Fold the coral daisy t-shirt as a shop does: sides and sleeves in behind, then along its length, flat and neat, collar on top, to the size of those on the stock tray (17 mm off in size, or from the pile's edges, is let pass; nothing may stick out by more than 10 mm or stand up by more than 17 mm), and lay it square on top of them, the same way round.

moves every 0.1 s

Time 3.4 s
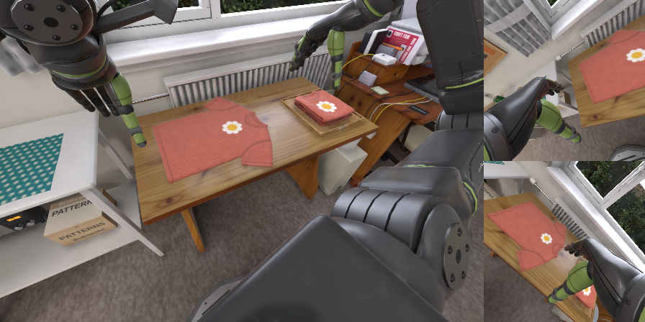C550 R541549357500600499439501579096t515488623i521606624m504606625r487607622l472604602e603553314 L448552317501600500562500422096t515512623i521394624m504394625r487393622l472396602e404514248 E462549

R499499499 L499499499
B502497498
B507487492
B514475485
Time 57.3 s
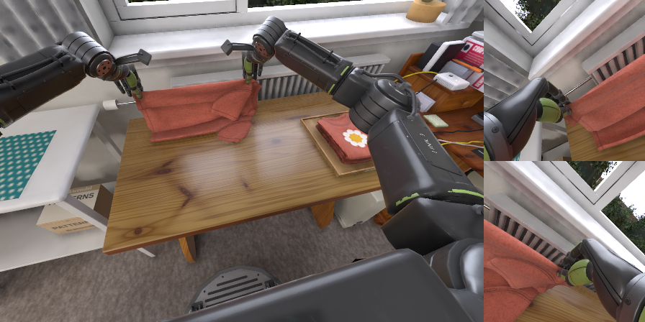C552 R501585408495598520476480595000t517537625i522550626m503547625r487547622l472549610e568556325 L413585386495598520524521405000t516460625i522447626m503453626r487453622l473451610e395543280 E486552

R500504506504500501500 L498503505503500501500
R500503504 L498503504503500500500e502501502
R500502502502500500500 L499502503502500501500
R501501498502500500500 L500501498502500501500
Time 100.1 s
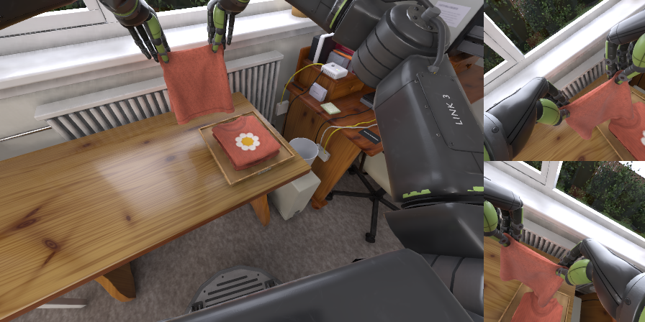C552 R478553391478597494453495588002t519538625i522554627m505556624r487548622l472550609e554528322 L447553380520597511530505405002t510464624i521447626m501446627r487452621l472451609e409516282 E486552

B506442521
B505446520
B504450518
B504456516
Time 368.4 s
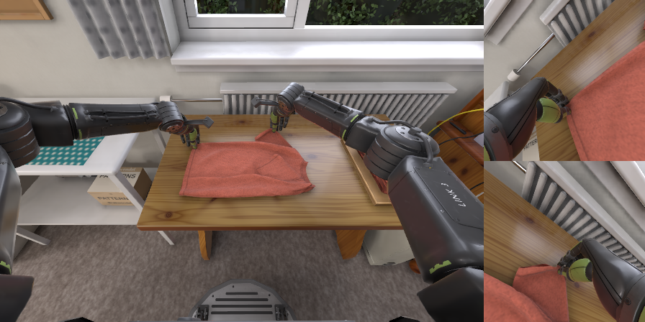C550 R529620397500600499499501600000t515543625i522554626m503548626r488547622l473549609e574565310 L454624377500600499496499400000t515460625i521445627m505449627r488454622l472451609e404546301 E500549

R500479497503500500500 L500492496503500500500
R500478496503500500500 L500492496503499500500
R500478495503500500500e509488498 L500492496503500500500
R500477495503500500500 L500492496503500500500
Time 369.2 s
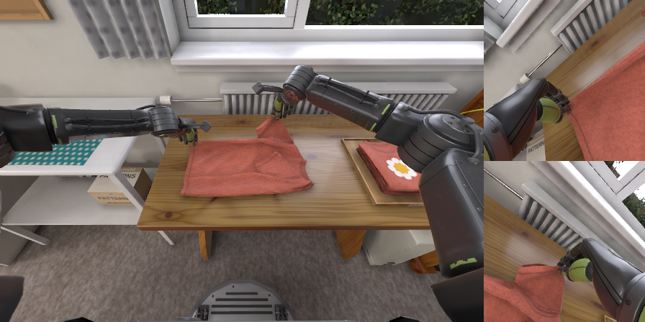C550 R529600390500599512499488599000t515543625i522554626m503548626r488547622l473549609e585557307 L453618373500599511496511401000t515459625i521445627m505449627r488454622l472451609e399544297 E500549

R500474467506500500500 L500492487507500499500
R500479464507500500500e524492488 L500493487507500500500e491500493
R500488463507500500500 L500496487508500500500
R500496463506500500500 L500498486508500500500
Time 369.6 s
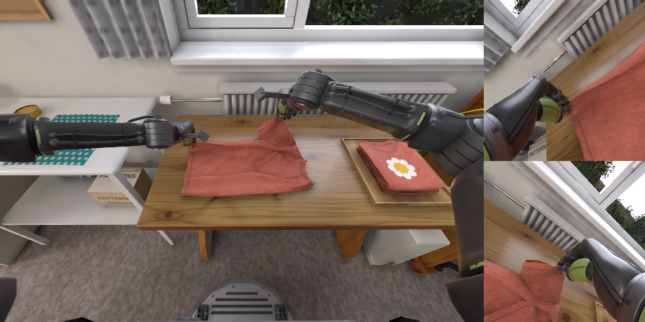C550 R529593375499597523499477597000t515543625i522554626m503548626r488547622l473549609e596554302 L453616368501597522496522403000t515459625i521445627m505449627r488454622l472451609e394545293 E500549

R500501462506500500500 L499500486507500500500
R500503461507500499500 L500500487508500499500
R500505460507500499500e514505489 L500501487508500499500
R499507462506500500500 L500502487508500499500
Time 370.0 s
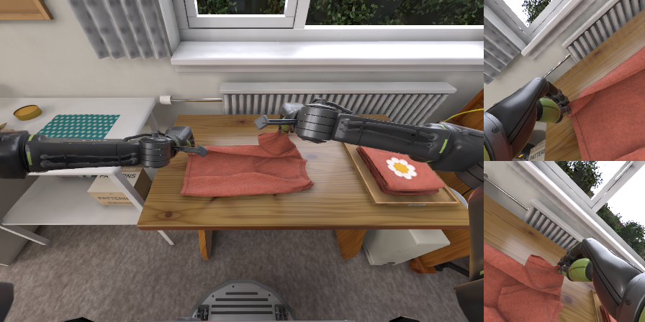C550 R529594359499594533499467594000t515544625i522554627m503548626r488547622l473549609e604556297 L454616363501594533496533406000t515459624i521445626m505449627r488454622l472451609e389550290 E500549

R500510465505500500500 L501503488507500500500
R500515468505500499500 L500503490507500500500
R500521471504500499500 L500504491506500499500
R500525473504499500500 L500505492505500499500
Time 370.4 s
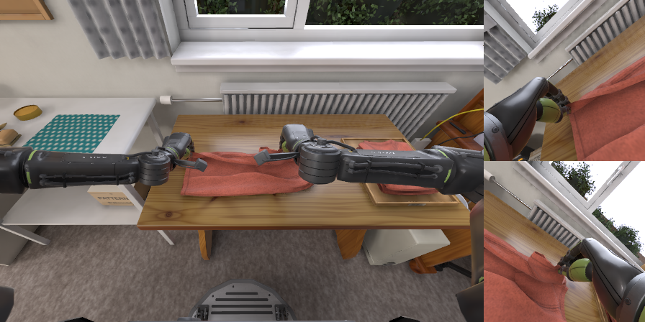C550 R529600347500592540499460592000t515544625i522555627m503548626r488547622l473549609e607562293 L454617359502591542496542409000t515459624i521446626m505449627r488454622l472451609e387555287 E500549

R500526477504499500500e502515495 L500505493505500500500e501506499
R500525481504500499500 L500505494505499500500
R500521485 L500504495504500500500t506458475
R500518488501500500500 L500503496502500500500
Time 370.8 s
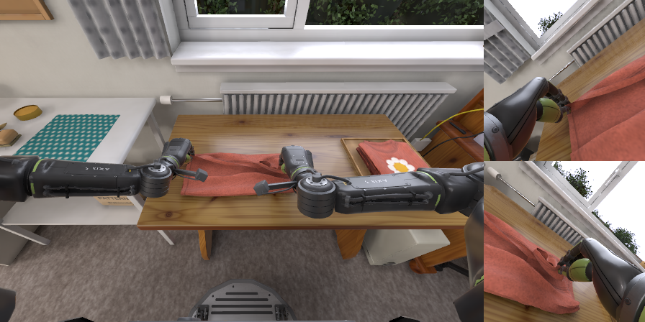C550 R529611338499589545499455589000t515544625i522555627m503548626r488547622l473549609e607569291 L454620357502588548496548412000t515458624i521445626m505449627r488454622l472451609e387558287 E500549

R500515491502500500500 L500502496501500500500
R500513492 L501502497502500500500
R501511494501500500500 L500502498
R500509496501500500500 L500501498
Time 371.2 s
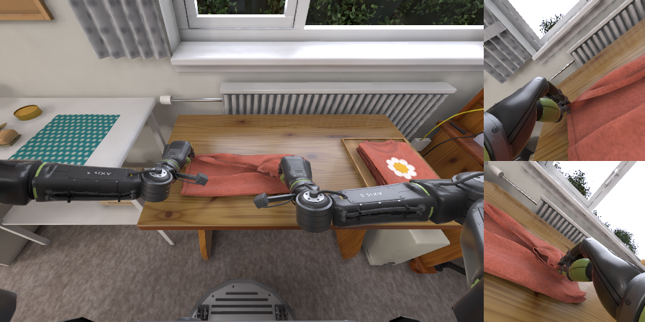C550 R529617336499588547499453588000t515544625i522555627m503548626r488547622l473549609e607573290 L454621356502587550496550413000t515458624i521445627m505449627r488454622l472451609e387559287 E500549

R500505498
hold
L500499499
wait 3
R501499498 L500499498
R502499497 L500499497
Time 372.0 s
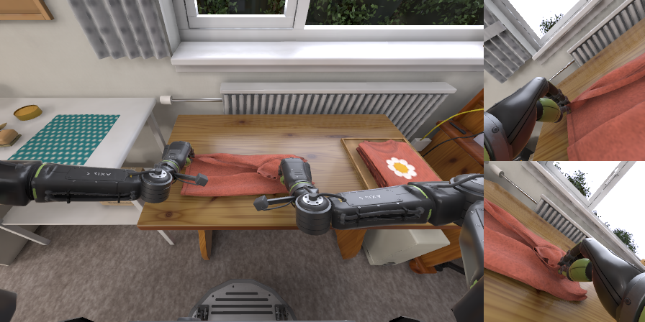C550 R530618335499588547499453588000t515544625i522555627m503548626r488547622l473549609e607575290 L454621355502587549496549413000t515458624i521445627m505449627r488454622l472451609e387559287 E500549

R503500496 L500499496
R503500496 L500499496
R503499496 L499499496
R503499496 L499498496
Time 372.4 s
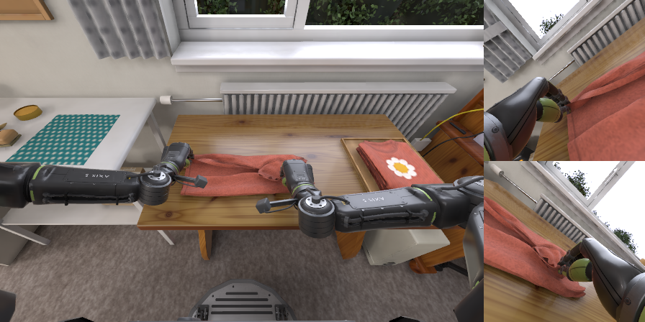C550 R531618334499588547499453588000t515544625i522555627m503548626r488547622l473549609e608575289 L453621354502587549497550413000t515458624i521445627m505449627r488454622l472451609e386560286 E500549

R503499496 L500498495
R502499496 L500499495
R502499497 L500499496
R502500497
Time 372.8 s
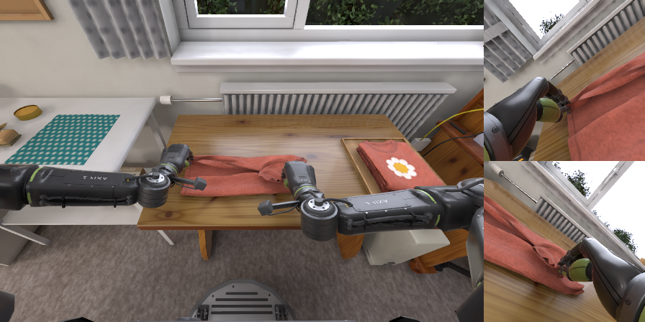C550 R532618333499588547499453588000t515544625i522555627m503548626r488547622l473549609e609575288 L453621353502587549496549413000t515458624i521445627m505449627r488454622l472451609e386560285 E500549

L500499498
hold
hold
hold
R500498499t505537479i497477489m502490494r500502500l499502500 L500498499498500500500t505463479i498523489m500512493r500497500l500497500
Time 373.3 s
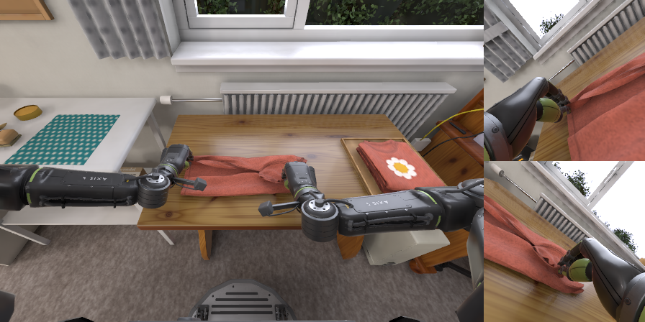C550 R532618332499588547499453588000t515544625i522555627m503548626r488547622l473549609e609575287 L453621352502587549496549413000t515458624i521445627m505449627r488454622l472451609e385560285 E500549

R500498499499500500500t502514492i498494496m501505498r500508500l497512501 L500498498496500500500t502486492i500506496m499497497r499489501l498487502
R500497499498500500500t500485499i499515500m500518501r499527502l498519501e500495502 L500497497495500500500t499514500i500487499m498483499r499480501l499476501
R500497498498500500500t500474500i499518499m500523501r500521500l500523500e500495502 L500497496494500500500t499524501i499486499m498482500r500478500l501476499
R500498498498500500500t500469501i500519499m502517500r500517499e500497501 L500498496494500500500t499527501i499480499m499483500r501486499
